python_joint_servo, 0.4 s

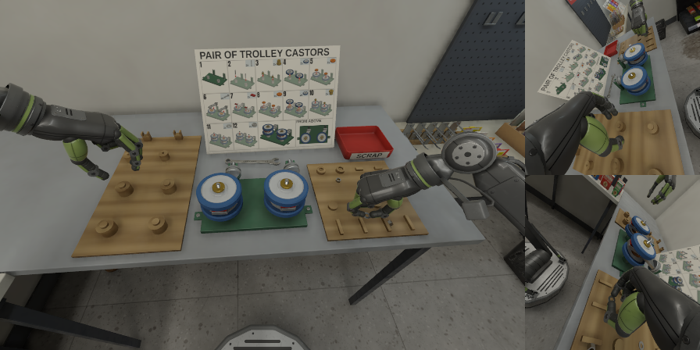R joints 32 61 -26 115 98 -82 -45, 373 -237 42, 0 0 -100, 10 99 0, 2, tips 18 34 106, 18 58 108, 6 44 65, -10 41 58, -21 41 52. L joints 77 79 -57 116 108 -73 -18, 397 279 177, 2 0 -100, -56 83 -1, 40, tips 15 -20 124, 24 -74 126, 7 -75 126, -10 -40 66, -22 -39 59. Torso joints 380. Base. Head 0 48. Camera 100 0 489, 67 0 -74, 0 -100 0
right.servo_j([0.561, 1.072, -0.461, 2.009, 1.713, -1.429, -0.793])
right.gripper.move(0.002)
right.move_thumb(0.018, 0.034, 0.106)
right.move_index(0.018, 0.058, 0.108)
right.move_middle(0.006, 0.044, 0.065)
right.move_ring(-0.010, 0.041, 0.058)
right.move_little(-0.021, 0.041, 0.052)
left.servo_j([1.347, 1.381, -1.000, 2.029, 1.887, -1.275, -0.322])
left.gripper.move(0.040)
left.move_thumb(0.015, -0.020, 0.124)
left.move_index(0.024, -0.074, 0.126)
left.move_middle(0.007, -0.075, 0.126)
left.move_ring(-0.010, -0.040, 0.066)
left.move_little(-0.022, -0.039, 0.059)
torso.move(0.380)
base.move(0.000, 0.000, 0.000)
head.move(0.001, 0.839)

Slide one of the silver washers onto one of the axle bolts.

right.servo_j([0.889, 0.811, -0.593, 1.980, 1.713, -1.619, -0.496])
right.gripper.move(0.001)
right.move_thumb(0.018, 0.037, 0.105)
right.move_index(0.020, 0.054, 0.106)
right.move_middle(0.006, 0.045, 0.065)
right.move_ring(-0.010, 0.042, 0.057)
left.move_middle(0.007, -0.074, 0.125)
left.move_ring(-0.010, -0.040, 0.065)
left.move_little(-0.022, -0.039, 0.060)
head.move(0.004, 0.837)
